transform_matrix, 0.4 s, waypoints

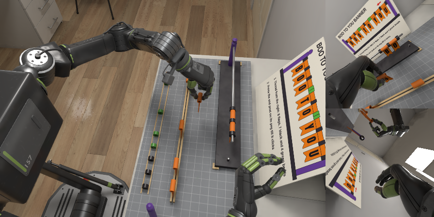R 735 8 238, 83 55 12, -56 79 27, 6, tips 15 36 124, 21 58 125, 4 58 125, -13 58 122, -28 60 109. L 537 279 135, 0 0 -100, -100 -1 0, 2, tips 15 -34 124, 16 -58 126, 7 -45 63, -11 -42 56, -22 -41 51. Base. Camera 561 -283 844, -16 57 -81, 98 17 -7
right matrix: -0.056 -0.557 0.829 0.735 0.285 0.787 0.548 0.008 -0.957 0.267 0.115 0.238; gripper: 0.006; thumb: 0.015 0.036 0.124; index: 0.021 0.058 0.125; middle: 0.004 0.058 0.125; ring: -0.013 0.058 0.122; little: -0.028 0.060 0.109
left matrix: 0.006 -1.000 -0.004 0.537 -1.000 -0.006 -0.002 0.279 0.001 0.004 -1.000 0.135; gripper: 0.002; thumb: 0.015 -0.034 0.124; index: 0.016 -0.058 0.126; middle: 0.007 -0.045 0.063; ring: -0.011 -0.042 0.056; little: -0.022 -0.041 0.051
base: 0.000 0.000 0.000

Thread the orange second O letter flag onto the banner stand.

right matrix: -0.056 -0.557 0.828 0.734 0.285 0.786 0.548 0.008 -0.957 0.266 0.115 0.238; gripper: 0.007; index: 0.021 0.057 0.126; little: -0.027 0.060 0.109
left matrix: 0.007 -1.000 0.001 0.567 -1.000 -0.007 -0.001 0.200 0.001 -0.001 -1.000 0.136; gripper: 0.000; thumb: 0.016 -0.045 0.121; index: 0.018 -0.046 0.122; ring: -0.011 -0.043 0.056; little: -0.021 -0.041 0.051
